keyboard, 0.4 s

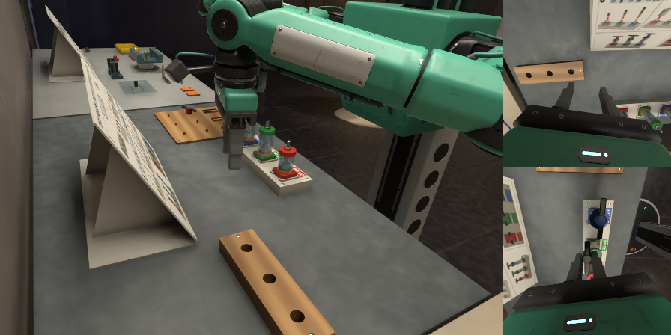R 28 267 873, -1 100 0, 77 0 64, 18. L -15 268 537, 0 100 0, -22 0 97, 49. Base. Camera 453, 3 48 88, 100 -7 0

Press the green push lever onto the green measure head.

R> d31 f23 s17 q2 x18
